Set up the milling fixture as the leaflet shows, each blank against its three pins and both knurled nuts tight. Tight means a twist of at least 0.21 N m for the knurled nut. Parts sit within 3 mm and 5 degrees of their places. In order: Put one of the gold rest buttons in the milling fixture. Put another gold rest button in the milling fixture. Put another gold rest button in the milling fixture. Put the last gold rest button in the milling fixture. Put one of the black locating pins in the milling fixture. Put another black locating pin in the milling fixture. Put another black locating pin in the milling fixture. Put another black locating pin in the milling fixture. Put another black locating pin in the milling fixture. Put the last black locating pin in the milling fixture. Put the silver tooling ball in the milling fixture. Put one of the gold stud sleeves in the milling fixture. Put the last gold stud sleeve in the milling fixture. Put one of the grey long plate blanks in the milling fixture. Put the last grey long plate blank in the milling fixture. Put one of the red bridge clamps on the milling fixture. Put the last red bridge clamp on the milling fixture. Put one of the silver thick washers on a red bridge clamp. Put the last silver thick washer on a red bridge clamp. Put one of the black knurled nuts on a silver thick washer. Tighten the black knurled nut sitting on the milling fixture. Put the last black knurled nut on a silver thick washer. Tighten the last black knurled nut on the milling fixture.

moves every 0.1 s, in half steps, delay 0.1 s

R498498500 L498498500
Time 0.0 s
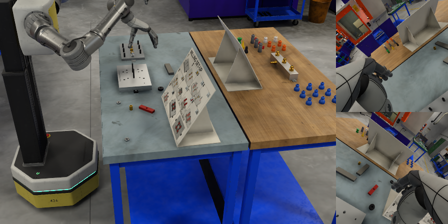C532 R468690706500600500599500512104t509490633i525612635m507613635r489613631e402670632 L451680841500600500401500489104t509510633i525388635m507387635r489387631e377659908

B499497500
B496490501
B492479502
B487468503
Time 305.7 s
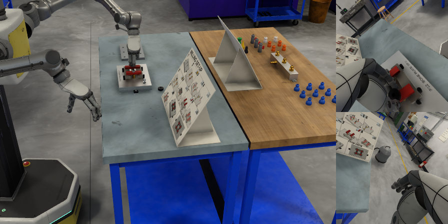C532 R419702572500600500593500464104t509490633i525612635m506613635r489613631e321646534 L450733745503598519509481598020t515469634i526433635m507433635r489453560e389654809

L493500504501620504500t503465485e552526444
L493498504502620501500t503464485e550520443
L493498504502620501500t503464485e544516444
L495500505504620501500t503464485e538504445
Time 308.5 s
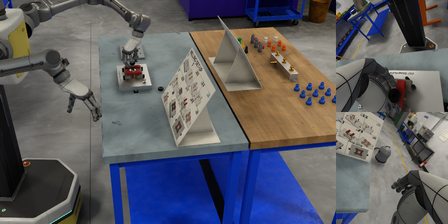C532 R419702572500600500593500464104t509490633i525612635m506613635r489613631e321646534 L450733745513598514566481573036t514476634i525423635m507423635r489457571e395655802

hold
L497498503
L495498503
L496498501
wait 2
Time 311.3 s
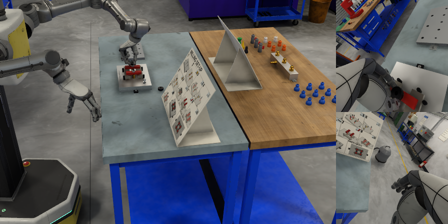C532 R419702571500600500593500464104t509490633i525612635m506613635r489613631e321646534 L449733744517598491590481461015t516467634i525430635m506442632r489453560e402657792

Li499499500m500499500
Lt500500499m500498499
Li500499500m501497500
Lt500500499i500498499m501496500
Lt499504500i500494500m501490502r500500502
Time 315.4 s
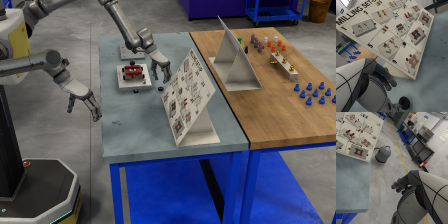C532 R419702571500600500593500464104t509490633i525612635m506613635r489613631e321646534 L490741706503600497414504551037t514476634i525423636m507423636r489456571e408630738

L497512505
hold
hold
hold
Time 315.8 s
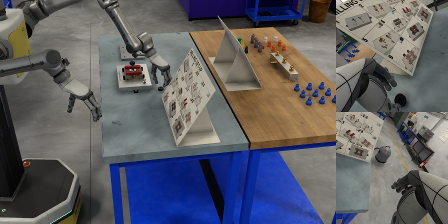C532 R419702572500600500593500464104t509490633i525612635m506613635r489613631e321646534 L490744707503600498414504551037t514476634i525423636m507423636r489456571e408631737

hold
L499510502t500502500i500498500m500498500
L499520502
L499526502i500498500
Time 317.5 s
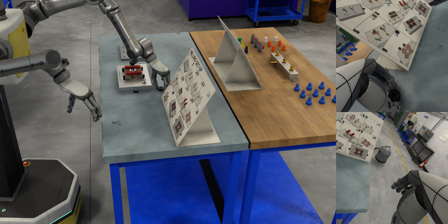C532 R419702572500600500593500464104t509490633i525612635m506613635r489613631e321646534 L490751707503600498414503551028t515471634i525427636m507428636r489456571e410637736

Lt500498500i500506500m500506500
Lt500501500i500503500m499501499
Lt501493498i500502499m499504498
Lt502486496i499504498m499505497r500500497
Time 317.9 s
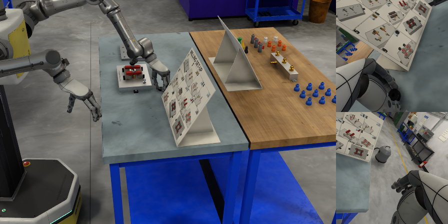C532 R419702572500600500593500464104t509490633i525612635m506613635r489613631e321646534 L490751707503600498414503551024t515472635i526432636m507431636r489456571e410637736

Lt502482495i499506498m500508497
Lt501484496r500500497
Lt501485496i499507498r500500497
Lt501485496r500500497
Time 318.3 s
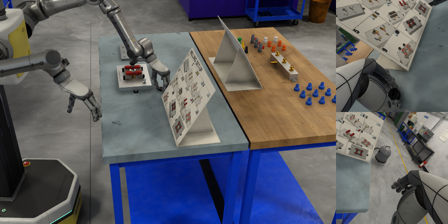C532 R419702572500600500593500464104t509490633i525612635m506613635r489613631e321646534 L490751707503600498414503551021t515469634i526431635m507431636r489456568e410637736

L499494502t501486496r500500497
L499478502t501485496r500499497
L497460503500498500500t501485496r500499497
L493454506498494500500t501485496r500499497
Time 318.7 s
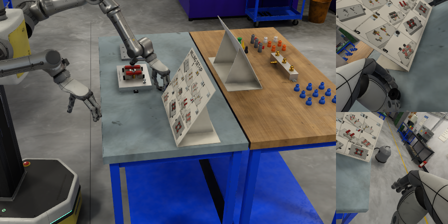C532 R419702572500600500593500464104t509490633i525612635m506613635r489613631e321646534 L490749707503600498414504551021t515469634i526431635m507431636r489456564e409634736

L493470506t501485496r500499498
Lt501485496r500499498
Lt501485496r500499499
Lt501485496r500499499
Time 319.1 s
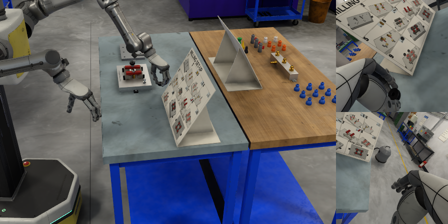C532 R419702572500600500593500464104t509490633i525612635m506613635r489613631e321646534 L489744707503600497413504549021t515469634i526431635m507431636r489454561e408631736

Lt501485496
Lt501485496
L498484500501500504500t500485496
L500456500508500515500t500485496e496490501
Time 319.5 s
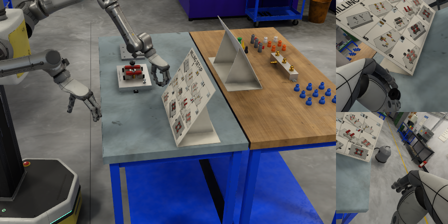C532 R419702572500600500593500464104t509490633i525612635m506613635r489613631e321646534 L489744707502600497413503549021t515469634i525431635m507431636r489454560e408631737

L502432500514500525500t500485496e495484503
L502420493515500529500t500485496e497490513
L504428501514490525500t500485496e499496513
L501456506508464515500t500485496e496492484
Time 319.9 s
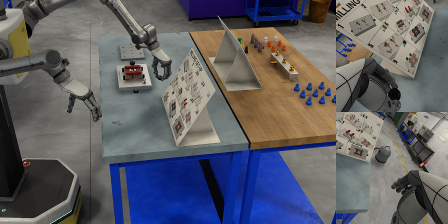C532 R419702572500600500593500464104t509490633i525612635m506613635r489613631e321646534 L490731707485599506414484548021t515469634i525431635m507432636r489454560e407627739

L499484504501442506500t500485496e491488455
L497494503500434500500t500485496e490488449
L497494503500434500500t500485496e492494467
L497494503500434500500t500486496e497500480
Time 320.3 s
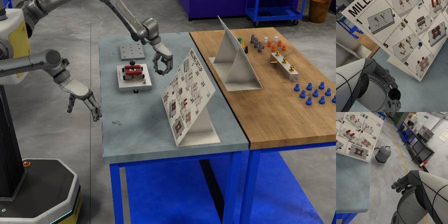C532 R419702572500600500593500464104t509490633i525612635m506613635r489613631e321646534 L490727707479598501403479510021t515469634i525431635m507432636r489454560e404623731

L484496512503438497500t500486496e495492495
L452494532506450490500t500485496e484464529
L421490546507462486500t500485496e475446560
L405488550506468484500t500485496e474448570
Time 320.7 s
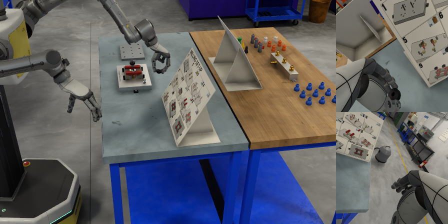C532 R419703572500600500593500465104t509490633i525612635m506613635r489613631e321646534 L484726712484599496406483470021t515469634i525431635m507432636r489454560e400615736

L407490550506470484500t500486496e480464577
L409494549505470486500t500486496e486482586
L411494549505468486500t500485496e491498591
L411494550507468488500t500485496e493508590
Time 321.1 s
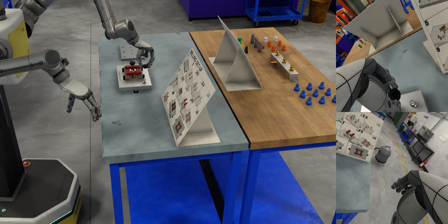C532 R419702572500600500593500464104t509490633i525612635m506613635r489613631e321646534 L465724721496600498414496449021t515469634i525431635m507432636r489454560e396609754

L424500543508474490500t500485496e502524576
L455522527505484495500t500486496e517544553
L486534510t500486496e524548529
L500524502t500486496m500507498e517532512
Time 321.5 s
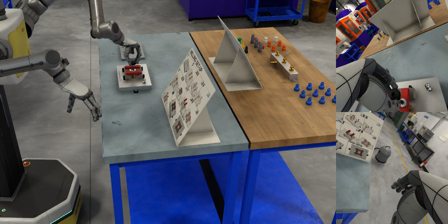C532 R419702572500600500593500464104t509490633i525612635m506613635r489613631e321646534 L453726728504600502423504437021t515469634i525431635m507432636r489454560e398616766

L500508502t499485496e507512504
Lt499486496e502502500
Lt499486496
Lt499486496e505512511
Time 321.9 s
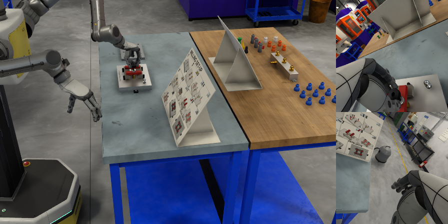C532 R419702572500600500593500464104t509490633i525612635m506613635r489613631e321646534 L453728728503600502423504437021t515469634i525431635m507431636r489454560e398617766

Lt499486496e510540543
Lt499486496e514568567
Lt499486496e514582573
Lt499486496e512588567
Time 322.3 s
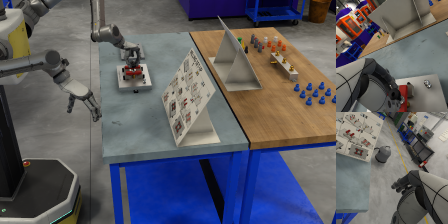C532 R419702572500600500593500464104t509490633i525612635m506613635r489613631e321646534 L453728728503600503423504437021t515469634i525431635m507431636r489454560e400628778

Lt499486496e510592559
Lt499486496e507596554
Lt499486496e505596544
Lt499486496e503596536
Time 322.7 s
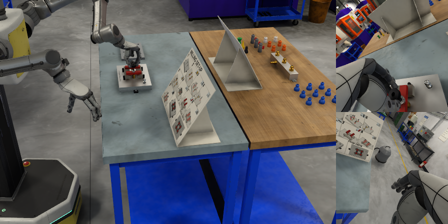C532 R419702572500600500593500464104t509490633i525612635m506613635r489613631e321646534 L453728728503600503423504437021t515469634i525431635m507432636r489454560e402647789

Lt499486496i499508498e501598531
Lt499486496e500604525
Lt499486496e499606515
Lt499486496e496584509
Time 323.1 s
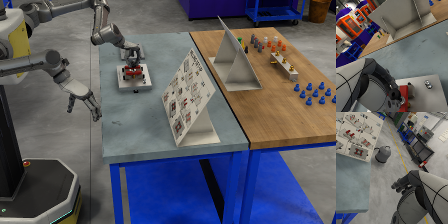C532 R419702572500600500593500464104t509490633i525612635m506613635r489613631e321646534 L453728729503600502423504437021t515469634i526431635m507432636r489454560e401667795

Lt499486496e500544500
Lt499486496
Lt499486496
Lt499486496
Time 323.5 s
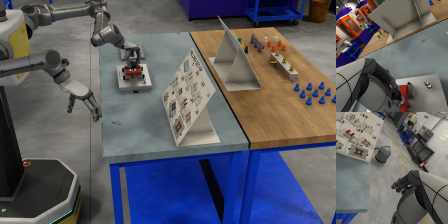C532 R419702572500600500593500464104t509490633i525612635m506613635r489613631e321647534 L453728728503600502423504437021t515469634i526431635m507432636r489454560e401673795

Lt499486496
L497502503t499486496
L495506503t499486496
L495508503t499486496
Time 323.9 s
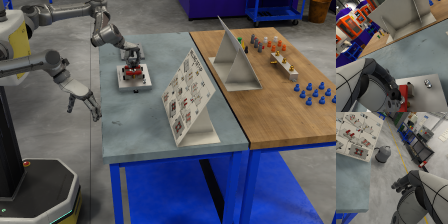C532 R419702572500600500593500464104t509490633i525612635m506613635r489613631e321647534 L453729728503600502423504437021t515469634i526431635m507432636r489454560e401673795

L497506503t499486496
L499506502t499486496
L499508502t499486496
L497506503t499486496
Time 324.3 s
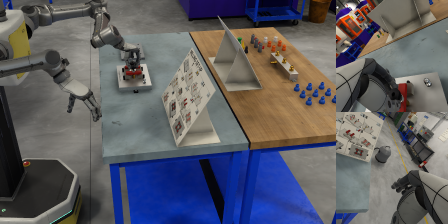C532 R419702572500600500593500464104t509490633i525612635m506613635r489613631e321647534 L453731729503600502423504437021t515469634i526431635m507432636r489454560e401674795

Lt499486496
Lt499486496m499507497
Lt499486496
L497498503498502500500t499485496m499508497
L497498503498538500500t499480494i498511496m500510496
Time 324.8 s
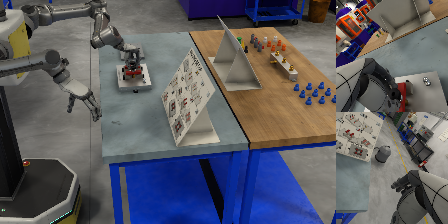C532 R419702572500600500593500464104t509490633i525612635m506613635r489613631e321647534 L453731729503600502422504437021t515469634i526431636m507432636r489454560e401674795

L497498503500586500500t500480494e449484570
L497498505500614500500t499480494
L497498505498622499500t500479494e423474589
L497498505498622499500t500479493i498512496
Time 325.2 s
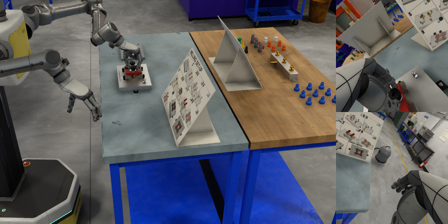C532 R419702572500600500593500464104t509490633i525612635m506613635r489613631e320647534 L453732729503600501400503503020t515468634i526431635m507432636r489454560e389670811

L497498503498620499500t500479493e446456550
L497498503496606501500t499480493e474438519
L499498502496586499500t499480493m499511495
L499498502498572499500t499480493
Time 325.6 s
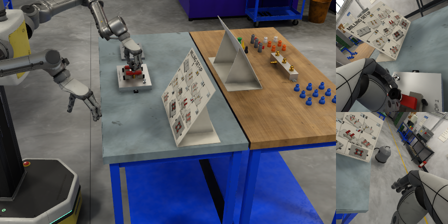C532 R419702572500600500593500464104t509490633i525612635m506613635r489613631e321647534 L453732729502600498430503571020t516468634i525431635m507432636r489454560e382659816

L499498504498568500500t499478493i498513496
L499498504498568500500t500476492i498514496m500512495e528484471
L499498502500570500500t500476492i498515495
L498498500500574500500t499476492
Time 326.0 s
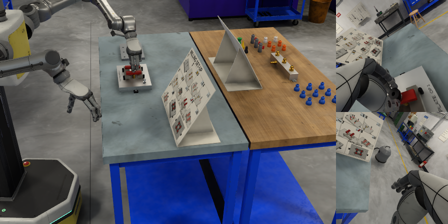C532 R419702572500600500593500464104t509490633i525612635m506613635r489613631e321647534 L453732729502600497472504596020t516467634i525431635m508432635r489454560e386656812

L498498500500588502500t499477492i498514495m499512495
L498498500500608502500t499477492e569554428
L498498500500618502500t499478493i498513496m499511496
L498498499500622502500t499478493e576532389
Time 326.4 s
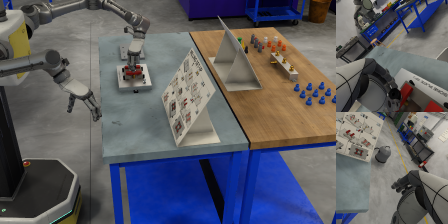C532 R419702572500600500593500464104t509490633i525612635m506613635r489613631e321647534 L453731729499600496544504590020t516468634i525431635m507432635r489454560e398666800

L496500499500622502500t499478493
L496500499502616501500t499479493
L496498501504576501500t499479493i499512496m499509496e538508421
L496498501504532501500t499479493i499511496
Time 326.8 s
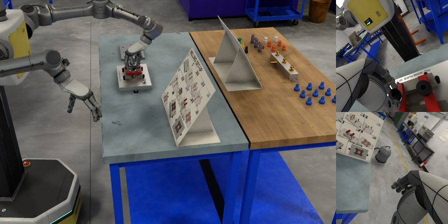C532 R419703572500600500593500465104t509490633i525612635m506613635r489613631e321646534 L453731728497600497593504536020t515469634i525432635m507433635r489454560e408669781

Lt498480494i499510497m500508497
Lt498480494
Lt499483495i499508498m500506498
L497498503502494500500t499493498i499503499m499503499
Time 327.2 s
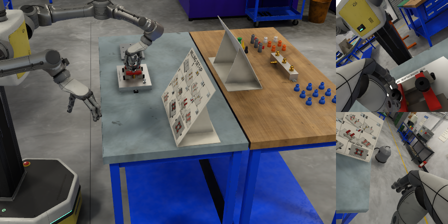C532 R419702572500600500593500464104t509490633i525612635m506613635r489613631e320646534 L453731728496600498594504533020t515469634i526432635m507433636r489454560e409669779

L495496503501484498500t500501500i499500500m499500500
L495490503504448493500i500499500
L494484501509408487500m500499500e460472580
L494486501513386486500t500499500i500499500e446458591
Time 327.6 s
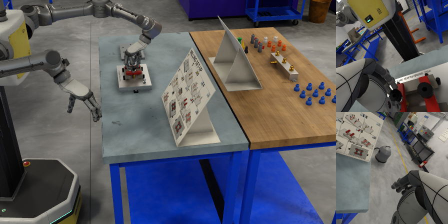C532 R419702572500600500593500464104t509490633i525612635m506613635r489613631e320647534 L453730728501600503577497564024t515472634i526431635m506432636r489454560e404666789

L496490499515380486500t500502500i500497500m500497499e446454581
L500496498516380490500t499505500i500493500m500492499r500501503e453452561
L503498497517380494500m500490499r500502506
L504498499510384498500m500494500r500503507
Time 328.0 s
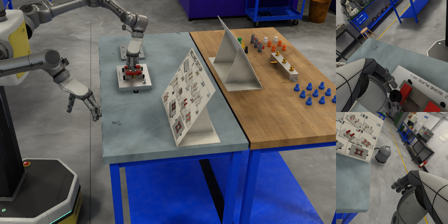C532 R419702572500600500593500464104t509490633i525612635m506613635r489613631e320647534 L453730728499598518502482598035t514475634i526425635m507424635r489455563e395656802

L502496500503388497500i500498500r500502507
L501498504500392498500m500501500r500501505
L501498504498392499500e488484509
L501498506499390496500r500500502
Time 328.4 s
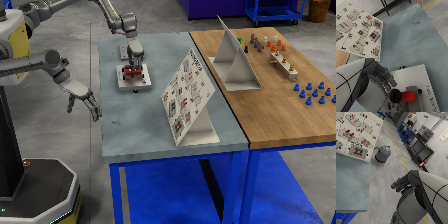C532 R419702572500600500593500464104t509490633i525612635m506613635r489613631e321647534 L453729728485598514431479569037t514476634i526423635m507422635r489457570e390649806

L499498506499386496500
L499500506500382498500e518508481
L501500506500380498500
L499498504501380498500
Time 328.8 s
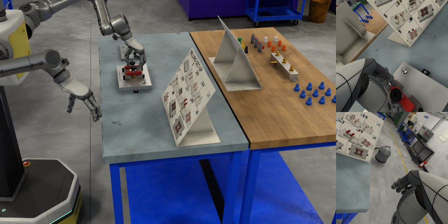C532 R419702572500600500593500464104t509490633i525612635m506613635r489613631e321647534 L453729729480598498402480495037t514476634i526423635m507422635r489457571e393650803

L497498505502380500500e540498445
L497498505502382501500
L497498505504382501500
L495502505504382501500e539500433
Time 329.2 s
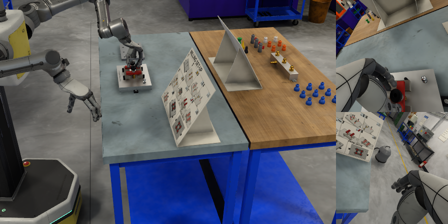C532 R419702572500600500593500464104t509490633i525612635m506613635r489613631e321647534 L453729729488598483440479422037t514476634i526423635m507422635r489457571e400651792

L493508504502380501500
L495510503502406500500
L497506503504452501500
L497500503
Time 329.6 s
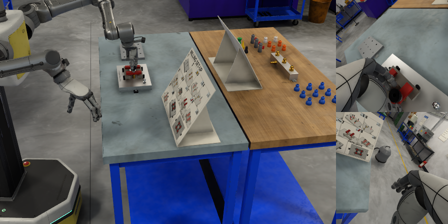C532 R419702572500600500593500464104t509490633i525612635m506613635r489613631e321647534 L453731729500598480499480402037t514476634i526423635m507422635r489457571e405652784

hold
hold
Lt501496500i500503500m500503500
Lt501492500i500506500m500506500
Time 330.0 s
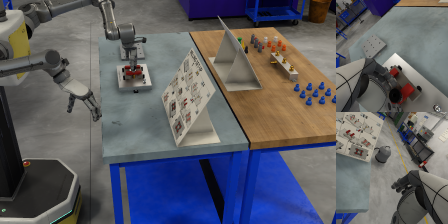C532 R419702572500600500593500464104t509490633i525612635m506613635r489613631e321647534 L453731729499598481499481402036t514476634i526423635m507423635r489457571e405652783

Lt501494500i500509500m500509500
Lt501495500i500505500m500505500
Lt500500499i500505500m500505500
Lt501492498i499503499m500502499
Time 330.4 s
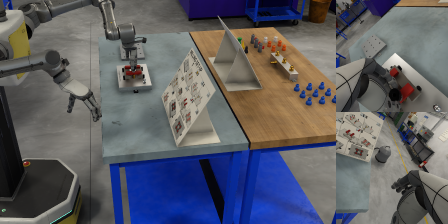C532 R419702572500600500593500464104t509490633i525612635m506613635r489613631e321647534 L453731729499598481499481402024t515471634i526431636m507432635r489457571e405652783

Lt502478493i498509497m500508496r500500497
Lt504466487i498515494m499513493
L500498502500524498500t504464485i498517494m499513494r500500497
L503498503498568499500t504465486r500500497
L503498503498600500500t504465486i497518494m500513495r500500497e479496540
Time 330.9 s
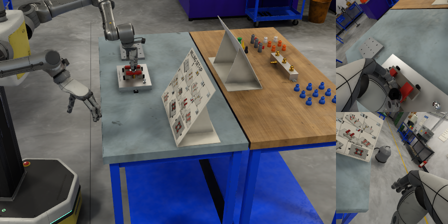C532 R419702571500600500593500464104t509490633i525612635m506613635r489613631e321647534 L453731729496598481478481404019t516468634i526431635m506433634r489457568e404652786

L502498501500610500500t503466486i497517494r500500497
L504498499500612498500t503468487i497516494m500511495r500499497
L504500499498614499500t502471489i497515495m500510496r500499497e465506558
L501500498498614499500t502473490i498513495m500509496r500499497
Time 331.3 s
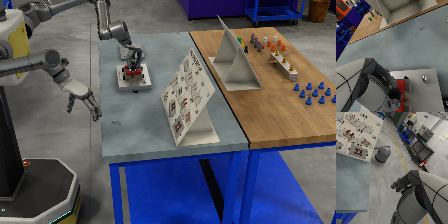C532 R419702572500600500593500464104t509490633i525612635m506613635r489613631e321647534 L453731729483598491416481449020t515468634i526431635m506434634r489456564e398652797

L499498496498614499500t502475491i498513496m500508497e464500548
L499500496498612499500t502476492i498512496m500507497r500499498
L499500496498612500500t501477492
L497498497498612500500t501477492r500498499e483488516
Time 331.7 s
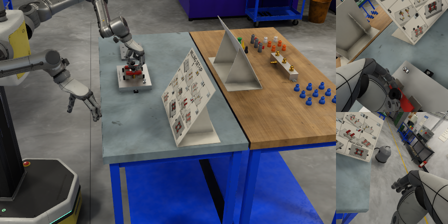C532 R419702572500600500593500464104t509490633i525612635m506613635r489613631e321647534 L453731729481598506406480527020t515468634i526431635m506433634r489455561e391651805

L495498497496608501500t501476492i498513496
L495500497498606500500t501475491m501509496
L493498498498604499500t501474490i498515495
L493498498498604500500t501473490
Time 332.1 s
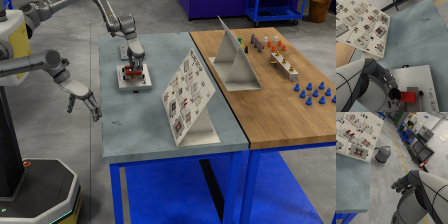C532 R419702572500600500593500464104t509490633i525612635m506613635r489613631e321647534 L454731728491598517451481585020t516468634i526431635m507433634r489453560e391650805

L491500498500608500500t501473490m500510496
L489500498500610500500t501473490
L490500500500612502500t501473490e542536453
L490500500502614501500t501473490e544530444
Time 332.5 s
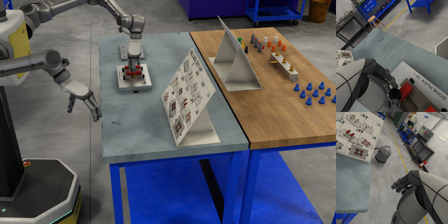C532 R419702572500600500593500464104t509490633i525612635m506613635r489613631e320647534 L453731728506598517526482595020t516468634i526431635m507433634r489453560e397657799

L490500502502614501500t501473490e541526441
L489500505502612501500t501473491e537522441
L491500506502612501500t501473490i497513496m499509497e533520442
L492500508504612499500t501473490m499508497e532514445
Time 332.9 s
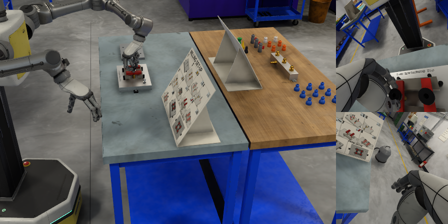C532 R419702572500600500593500464104t509490633i525612635m506613635r489613631e320647534 L453731728517598507587481546020t515469634i526432635m507434634r489453560e404661789

L494500508504614499500t501473491i498512497e525510451
L496500507504600499500t501474491i498512496m500507497e519506460
L495500505504558501500t501475491
L495500505504520501500t501476492i498511496m500505498
